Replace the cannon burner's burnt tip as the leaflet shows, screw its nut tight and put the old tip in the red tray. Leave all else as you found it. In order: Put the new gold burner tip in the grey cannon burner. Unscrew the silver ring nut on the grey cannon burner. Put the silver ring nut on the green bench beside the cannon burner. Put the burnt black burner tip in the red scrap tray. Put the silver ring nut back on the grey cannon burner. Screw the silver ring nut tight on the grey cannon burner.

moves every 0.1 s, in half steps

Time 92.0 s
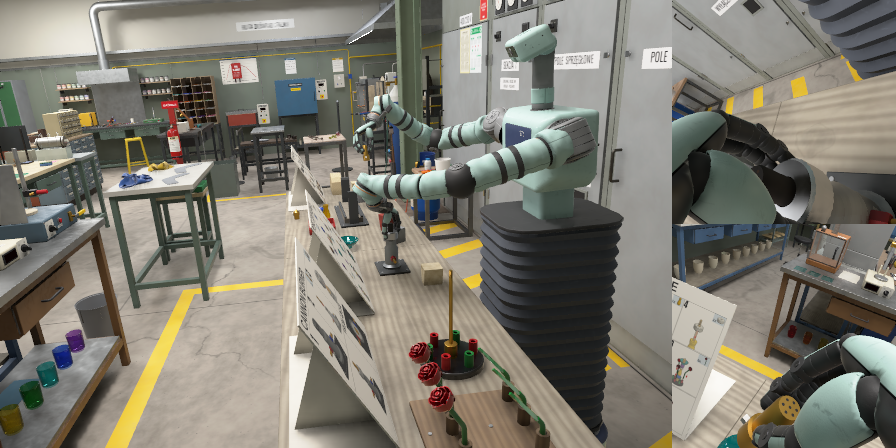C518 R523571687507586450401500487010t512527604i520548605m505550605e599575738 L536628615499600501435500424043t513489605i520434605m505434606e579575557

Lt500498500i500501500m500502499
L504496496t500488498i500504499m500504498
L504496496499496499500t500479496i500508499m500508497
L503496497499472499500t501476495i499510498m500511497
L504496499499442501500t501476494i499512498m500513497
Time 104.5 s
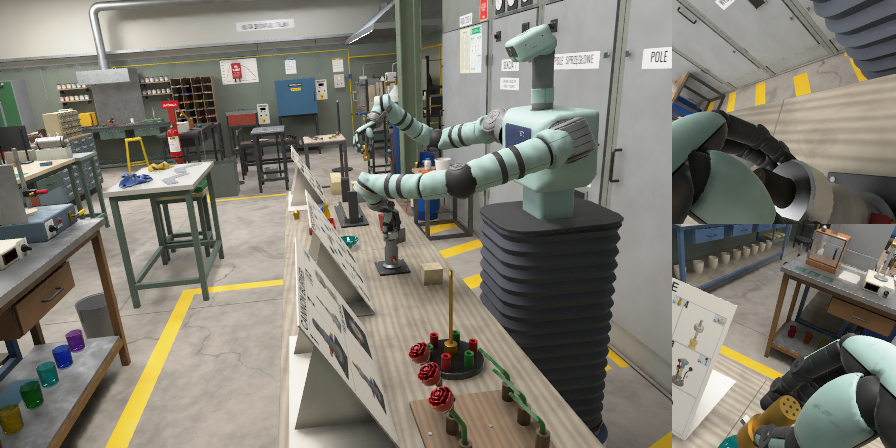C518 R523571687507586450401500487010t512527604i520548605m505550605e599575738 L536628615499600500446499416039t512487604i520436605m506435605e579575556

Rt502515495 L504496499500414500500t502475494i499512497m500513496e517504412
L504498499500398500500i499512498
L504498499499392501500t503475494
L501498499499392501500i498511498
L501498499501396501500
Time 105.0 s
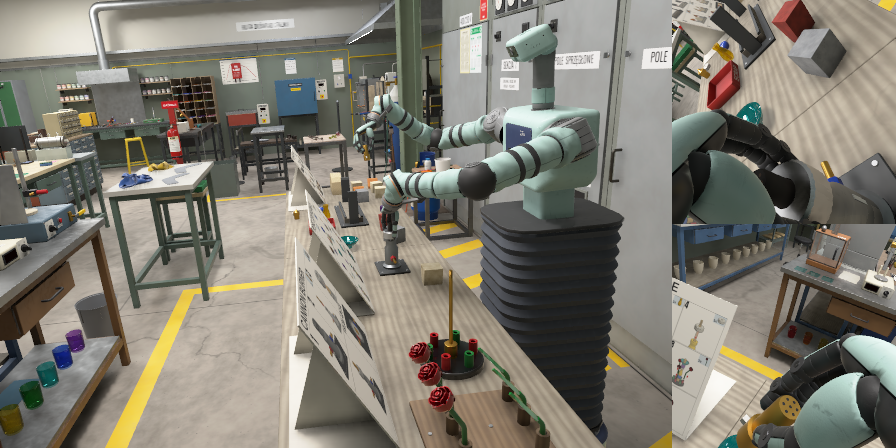C518 R523571687507586450401500487010t513527604i520548605m505550605e599575738 L536628615500600498530498404039t512487604i521436605m506435605e583571535

L504498499501402501500e506494483
L503498500501398501500
L500498500501392504500e494528528
L500496500500392503500
L500496500500390503500
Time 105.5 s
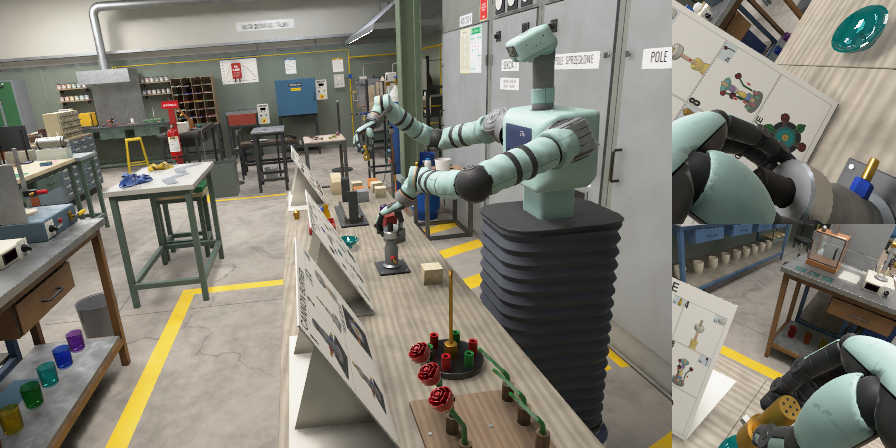C518 R523571687507586450401500487010t513527604i520548605m505550605e599575738 L536628615501600501598499482039t513487604i520436605m506435605e582573538

L500496500497390503500
L500496500497392503500
L500494500497404503500e484492586
L501492499497422503500t504476495i499512498m499513497e486474576
L501490499499452501500e490472549
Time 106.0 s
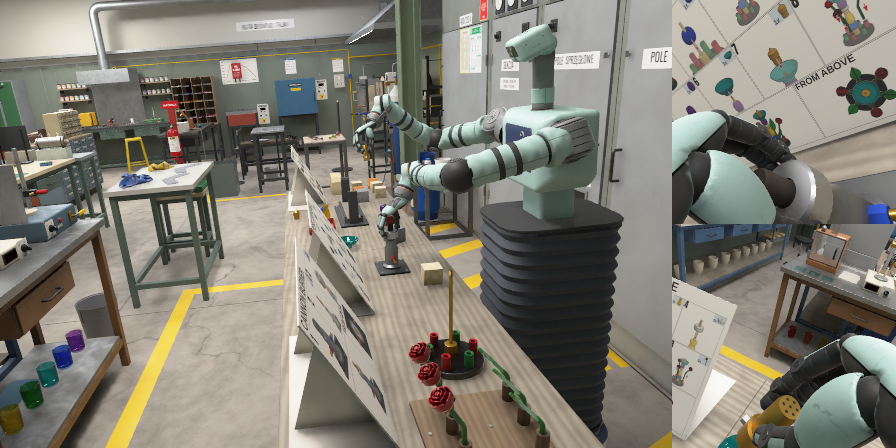C518 R523571687507586450401500487010t513527604i520548605m505550605e599575738 L536628615500600501577500564039t513487605i520436605m505435605e578572559

L501486499497482500500e496484521
L503488500497496500500
hold
L501494499
hold
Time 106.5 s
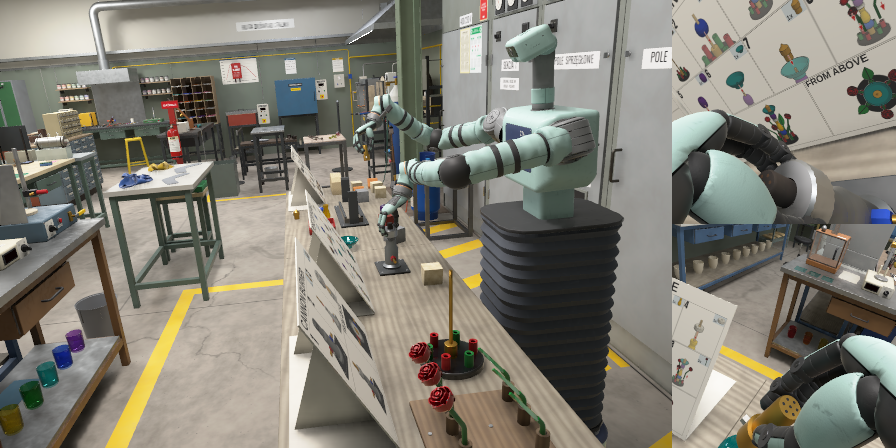C518 R523571687507586450401500487010t513527604i520548605m505550605e599575738 L535626615500600500574500567039t515487605i520436605m505436605e577570561

L501494499
L501484499500506500500
L503468497500514500500t501475494
L503442500500524500500
L504420504500536500500
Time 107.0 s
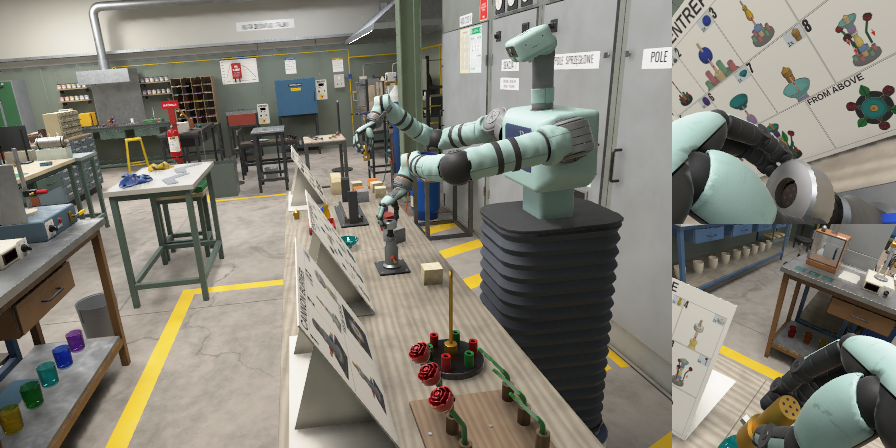C518 R523571687507586450401500487010t513527604i520548605m505550605e599575738 L535617616500600500583500555039t515487605i520436605m505436605e577566558

L510448538500550500500
L514504579500558500500
L516546595500556500500
L514570591501550499500
L513590569501540499500
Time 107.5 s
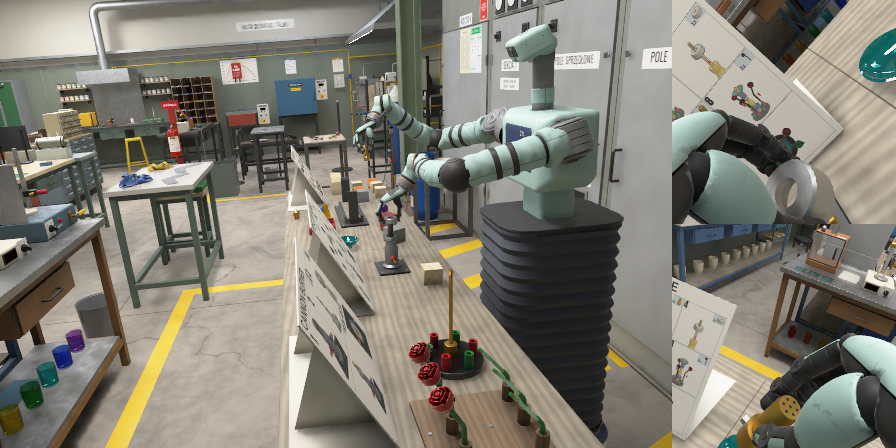C518 R523571687507586450401500487010t513527604i520548605m505550605e599575738 L538625637501600499600500509039t515487605i520436605m505436605e578573565

L510604547501528501500t500476494
L508606525503516503500
L507598513e521546527
Rt500515496i498494498m500491496 L506576506501502501500
L504550501
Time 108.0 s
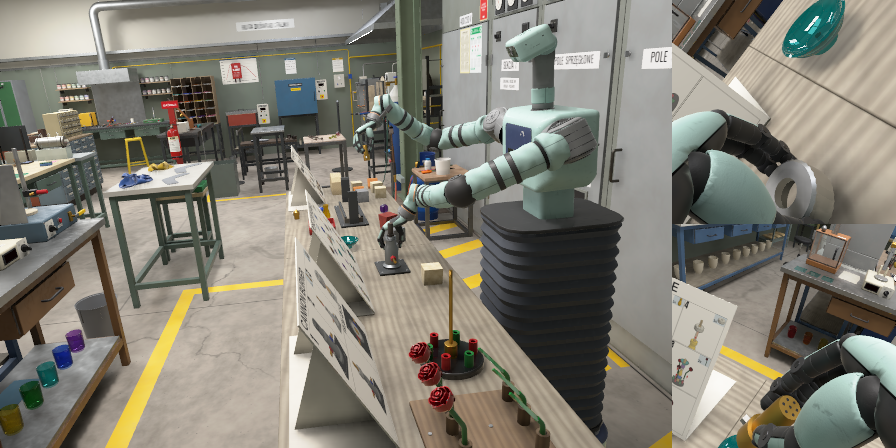C518 R523571687507586450401500487010t512527604i520548605m505550605e599575738 L539651643500600499600500499039t514487605i520436605m505435606e583586573

L504532499
L503518497
L503508497
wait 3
Lt500485497i499507499m500507498
Lt500497500i500501500m500501500
